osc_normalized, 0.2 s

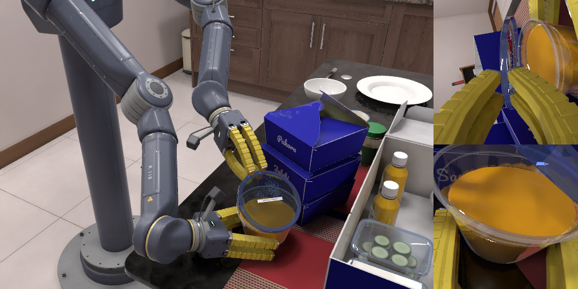R 698 -440 22, 73 63 -28, 65 -76 1, 97. L 673 -406 148, 66 -67 -34, -24 24 -94, 6. Camera 816 -1118 660, -26 81 -52, 95 31 0

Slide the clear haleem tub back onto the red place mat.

[0.000, 0.000, 0.000, 0.000, 0.000, 0.000, -0.64, 0.000, 0.000, 0.000, 0.000, 0.000, 0.000, 1.00]
